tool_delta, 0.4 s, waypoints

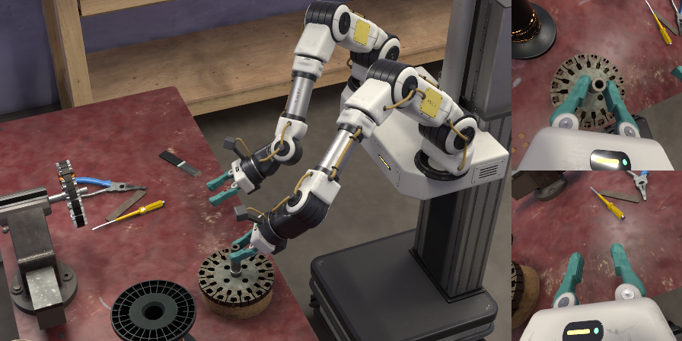R -106 1269 1473, -85 51 -15, -15 4 99, 40. L -47 1219 1233, -70 70 11, 15 -1 99, 18. Camera 1347, -1 63 77, 100 1 0

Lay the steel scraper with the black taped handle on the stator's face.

R504608528449497529507 L500500499500500500482
